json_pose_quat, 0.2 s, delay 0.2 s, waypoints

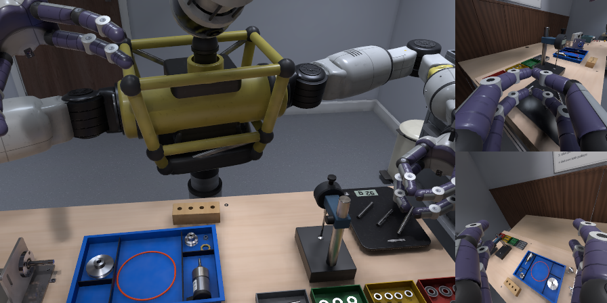R 460 -330 448, 86 44 -28, 38 -89 -24, 202, tips 29 -117 235, 29 116 235, -29 116 235, -29 -116 235. L 560 392 98, 50 -84 -20, -86 -51 0, 0, tips 29 11 233, 29 -10 233, -29 -16 235, -29 14 235. Camera 1098 -220 686, -80 23 -55, 27 96 0
{"right": {"position": [0.460, -0.330, 0.448], "rotation": [0.214, -0.794, -0.085, -0.562], "gripper": 0.202, "thumb": [0.029, -0.117, 0.235], "index": [0.029, 0.116, 0.235], "middle": [-0.029, 0.116, 0.235], "ring": [-0.029, -0.116, 0.235]}, "left": {"position": [0.560, 0.392, 0.098], "rotation": [0.313, 0.673, -0.386, 0.548], "gripper": 0.000, "thumb": [0.029, 0.011, 0.233], "index": [0.029, -0.010, 0.233], "middle": [-0.029, -0.016, 0.235], "ring": [-0.029, 0.014, 0.235]}}

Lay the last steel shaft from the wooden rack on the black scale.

{"left": {"position": [0.552, 0.406, 0.065], "rotation": [0.312, 0.675, -0.388, 0.545], "thumb": [0.029, 0.007, 0.232], "index": [0.029, -0.002, 0.230], "middle": [-0.029, -0.004, 0.230], "ring": [-0.029, 0.002, 0.230]}}
